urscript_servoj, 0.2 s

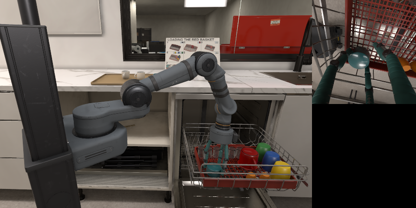R joints 11 9 61 93 -18 37 52, 553 -180 377, -13 -4 -99, 95 28 -13, 80. Torso joints 590. Base. Camera -113 -624 958, 55 77 -33, 81 -58 0
servoj([0.1970, 0.1527, 1.0728, 1.6244, -0.3220, 0.6449, 0.9056])
rq_move(96)
set_torso([0.590])
set_base([0.000, 0.000, 0.0000])

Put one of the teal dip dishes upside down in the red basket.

servoj([0.1943, 0.1557, 1.1238, 1.6042, -0.3218, 0.6056, 0.9240])
rq_move(175)
set_base([0.000, 0.000, -0.0004])
